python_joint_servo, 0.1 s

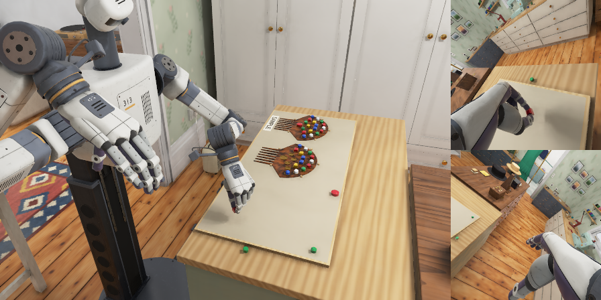R joints 121 83 -70 113 -85 103 -149, 400 -401 442, 0 0 -100, 100 0 0, 96, tips 15 -12 123, 21 106 124, 4 106 125, -13 107 122, -28 104 102. L joints 40 26 -60 123 30 -82 34, 432 -8 58, 0 0 -100, -77 64 0, 3, tips 15 -34 124, 16 -59 125, 6 -45 66, -10 -41 58, -21 -40 53. Torso joints 723. Base. Camera 738 -768 759, -34 78 -52, 92 38 -4
right.servo_j([2.107, 1.442, -1.216, 1.980, -1.484, 1.802, -2.595])
right.gripper.move(0.096)
right.move_thumb(0.015, -0.012, 0.123)
right.move_index(0.021, 0.106, 0.124)
right.move_middle(0.004, 0.106, 0.125)
right.move_ring(-0.013, 0.107, 0.122)
right.move_little(-0.028, 0.104, 0.102)
left.servo_j([0.690, 0.454, -1.054, 2.146, 0.529, -1.438, 0.586])
left.gripper.move(0.003)
left.move_thumb(0.015, -0.034, 0.124)
left.move_index(0.016, -0.059, 0.125)
left.move_middle(0.006, -0.045, 0.066)
left.move_ring(-0.010, -0.041, 0.058)
left.move_little(-0.021, -0.040, 0.053)
torso.move(0.723)
base.move(0.000, 0.000, 0.000)

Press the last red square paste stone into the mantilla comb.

left.servo_j([0.656, 0.574, -0.976, 2.192, 0.546, -1.431, 0.621])
left.gripper.move(0.000)
left.move_thumb(0.017, -0.047, 0.119)
left.move_index(0.018, -0.046, 0.121)
left.move_middle(0.006, -0.045, 0.063)
left.move_ring(-0.010, -0.042, 0.056)
left.move_little(-0.021, -0.041, 0.051)
